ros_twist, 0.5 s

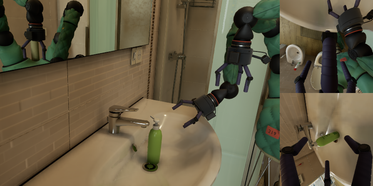R 614 -156 932, 82 -16 -56, -58 -31 -75, 102. L 495 -19 1111, 0 0 -100, 0 -100 0, 102. Camera 1144 614 1327, -38 -88 -30, -92 38 6

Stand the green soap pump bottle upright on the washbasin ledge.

right_twist: {linear: {x: 0.054, y: 0.028, z: -0.032}, angular: {x: -0.11, y: -0.05, z: 0.17}}
right_gripper: {position: 0.102}
left_twist: {linear: {x: 0.000, y: 0.000, z: 0.000}, angular: {x: 0.00, y: 0.00, z: 0.00}}
left_gripper: {position: 0.102}
